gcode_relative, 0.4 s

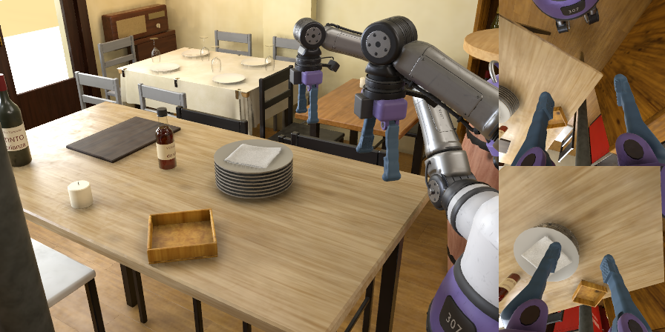R 362 -487 241, 0 0 -100, -8 100 0, 68. L 376 -13 322, 0 0 -100, 0 100 0, 100. Camera 738 739 711, -16 -88 -44, -98 19 -3

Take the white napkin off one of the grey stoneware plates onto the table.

T1 G91 G1 X57.1 Y-23.1 Z-43.1 A0.1 B0.2 C25.4 S17.4
T2 G91 G1 X0.0 Y0.1 Z0.0
